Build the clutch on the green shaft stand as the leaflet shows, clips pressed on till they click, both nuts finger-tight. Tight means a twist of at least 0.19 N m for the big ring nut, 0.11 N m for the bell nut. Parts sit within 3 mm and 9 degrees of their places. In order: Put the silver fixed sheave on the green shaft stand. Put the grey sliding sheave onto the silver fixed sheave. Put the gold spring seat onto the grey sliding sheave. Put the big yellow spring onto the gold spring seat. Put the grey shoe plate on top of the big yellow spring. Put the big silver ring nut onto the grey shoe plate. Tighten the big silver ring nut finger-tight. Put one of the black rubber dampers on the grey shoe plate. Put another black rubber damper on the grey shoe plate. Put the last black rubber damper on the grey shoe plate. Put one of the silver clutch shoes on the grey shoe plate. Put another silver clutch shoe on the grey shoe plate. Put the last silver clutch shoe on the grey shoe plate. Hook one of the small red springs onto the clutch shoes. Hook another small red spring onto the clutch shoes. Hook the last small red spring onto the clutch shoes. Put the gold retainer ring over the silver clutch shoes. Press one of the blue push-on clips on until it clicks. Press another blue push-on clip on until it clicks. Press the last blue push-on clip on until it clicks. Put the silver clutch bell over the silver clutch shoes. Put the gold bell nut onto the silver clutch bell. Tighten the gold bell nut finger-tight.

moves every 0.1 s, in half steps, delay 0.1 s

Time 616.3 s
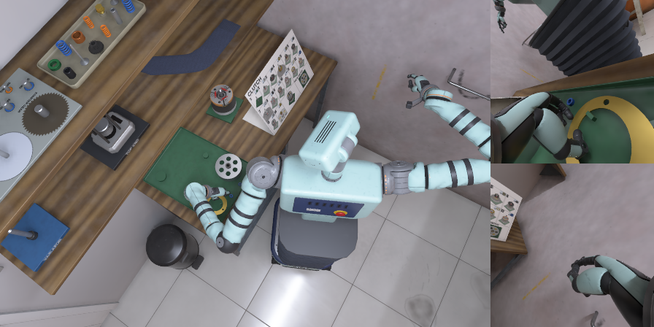C569 R647796436501597526503474597000t528565580i524592602m504534554e687760340 L445886354500600499407500464011t515478590i514444592m506464562e462822293

Lt500496500
Lt500497500
Lt500501500i500501500
Lt500499499i501504499m500500499
Lm500500498
Li500504499m500500497
Lm500500497
Lm500500497
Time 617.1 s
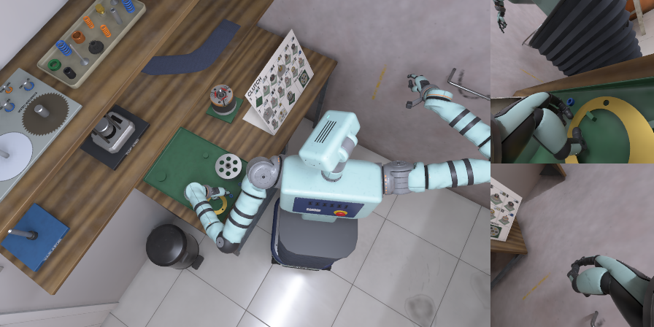C569 R647796436501597526503474597000t528565580i524592602m504534554e687760340 L445886354500600499407500464009t515476590i515444592m506464560e462822293

hold
Lm500499498
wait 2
Lt500499500i500502499
Lt501500500i500501500m500501501
Lt500501500i500499500
Lt500502500i500498500
Lt499503500i500497500
Lt499506501i499495500m500500501
Lt499507501i499494500m500500503
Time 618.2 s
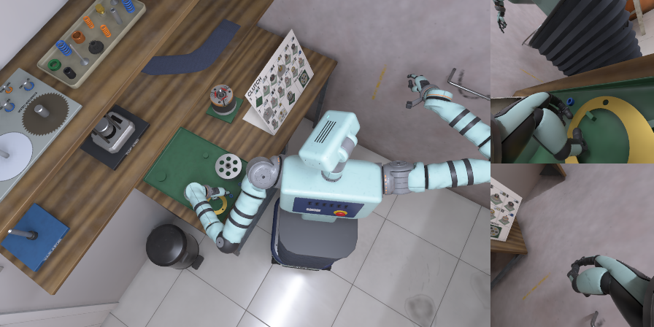C569 R647796436501597526503474597000t528565580i524592602m504534554e687760340 L445887354500600499407500464012t515477590i514442592m506464557e462822293

Lt499506500m500500504
Li500497499
Lm500500502
L500486500
L500464500
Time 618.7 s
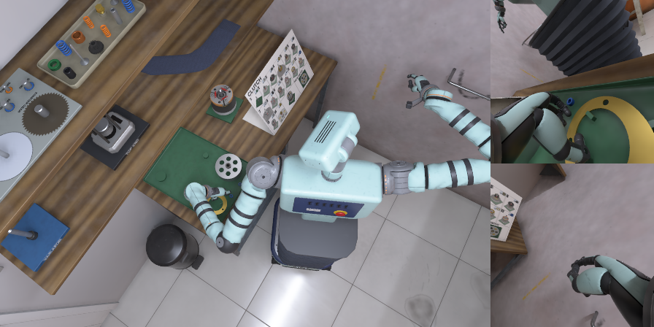C569 R647796436501597526503474597000t528565580i524592602m504534554e687760340 L445886354500600499407500464022t514485590i514436591m506464561e462822293

L497454499500492500500t500501500i500499500
L494460502502480499500e510486486
L489472502502466499500
L488482503500456500500
L486488504500452500500e540514488
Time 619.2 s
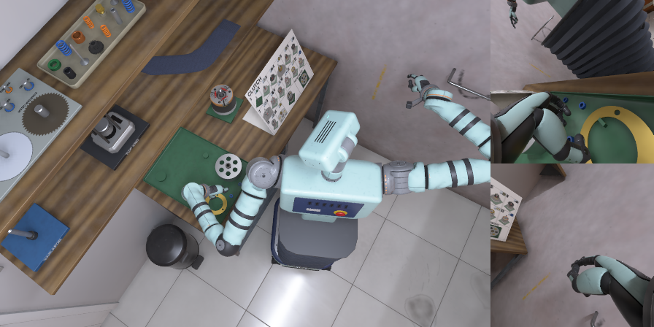C569 R647796436501597526503474597000t528565580i524592602m504534554e687760340 L443877354501600500415500447023t514485590i514435591m506464562e465818288

L485490503500450500500e550530496
L485490503500448500500e550526496
L486488504500448500500e543514493
L486488504500450500500e539510493
L486490504501450502500
